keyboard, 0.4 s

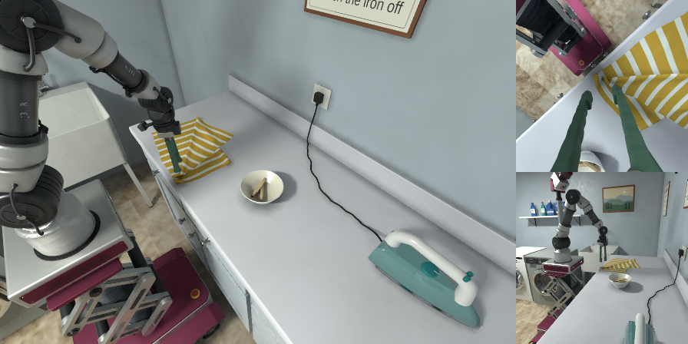R -297 612 643, 1 100 -2, -17 2 99, 40. Camera 707, 0 71 70, 100 0 0

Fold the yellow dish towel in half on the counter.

> d20 r10 w38 e15 x3
